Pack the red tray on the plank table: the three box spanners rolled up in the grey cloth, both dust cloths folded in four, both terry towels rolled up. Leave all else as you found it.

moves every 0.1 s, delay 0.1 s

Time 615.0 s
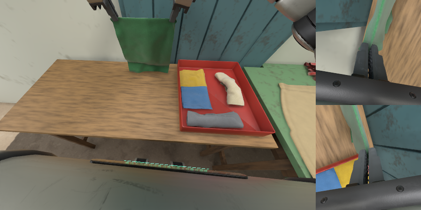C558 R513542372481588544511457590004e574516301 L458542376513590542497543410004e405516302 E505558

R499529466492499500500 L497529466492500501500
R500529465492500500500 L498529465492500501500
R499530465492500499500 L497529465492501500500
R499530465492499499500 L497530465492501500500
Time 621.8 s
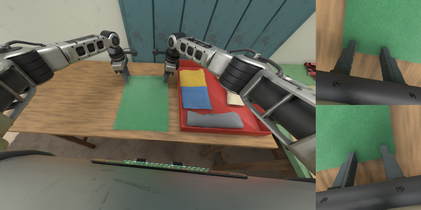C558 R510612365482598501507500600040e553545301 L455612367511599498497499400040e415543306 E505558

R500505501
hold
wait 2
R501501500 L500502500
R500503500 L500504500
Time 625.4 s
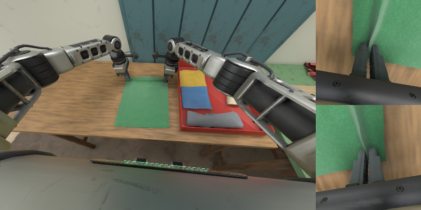C558 R510615366483598502507499600004e550547301 L455615368510599500498500400007e416545306 E505558

R500504500
hold
R501505500499500500505 L500506500
hold
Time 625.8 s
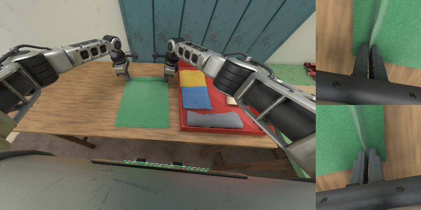C558 R510615366483598502507500600004e550547301 L455615368511599499498500400005e416545306 E505558

L499506499500500500505
hold
hold
hold
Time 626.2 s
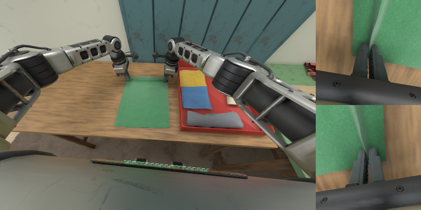C558 R510615366482598501507500600005e549547301 L455615368511599500498500400005e416545306 E505558

hold
R500499499 L499500499499503501500
R501492498 L499492498499505501500
R502480496500500499504 L500481496499503500504
R503469494 L502470494
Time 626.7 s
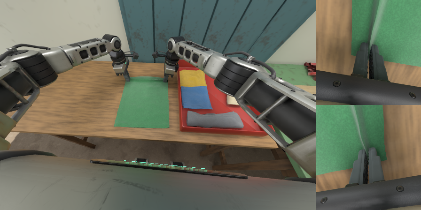C558 R510614365483599501507500600004e551546301 L455614367510600499494500400005e416544306 E505558

R503462492501500499500 L502462493501500500500
R504458492502500498500 L502457493
R504456490502500498500 L502455491502500500500
R503455488502500499500e521479501 L502456489502500500500e485480496
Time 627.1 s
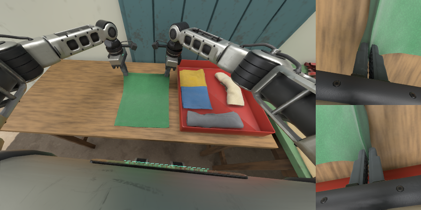C558 R511601362484599502507499600004e562542302 L456601365510599500493501400004e410538305 E505558

R503456487502501499500 L502456488503500500500e486478495
R503456488503501498500 L502456489503500500500
R503456490504500498500 L502456491504500500500
R503456492505500498500 L502456493505500500500
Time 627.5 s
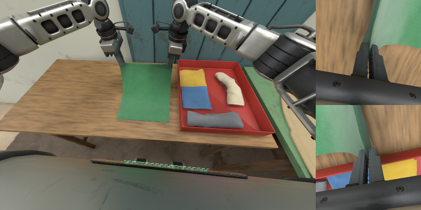C558 R513582357486599506507495600004e570533302 L457582360510599504494505400004e404530303 E505558

R503456494505500498500 L502456495506500500500
R503456497506501498500 L503456497506500499500
R503456500507501498500 L503456501506500499500
R504456503507501498500 L503457504507499500500
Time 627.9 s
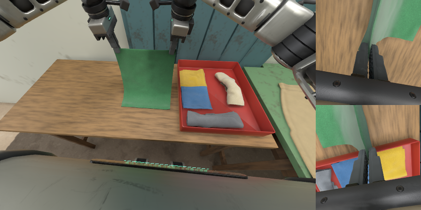C558 R514560354489598515508486599004e574525302 L458560357511599513494514401004e402523301 E505558

R503457507507500499500e498474499 L502457508507499500500e505479501
R501458511507500499500e495474498 L501458511507500500500
R501461515508500499500e493477498 L501461515508500500500
R501465519509501499500 L501465519510499499500
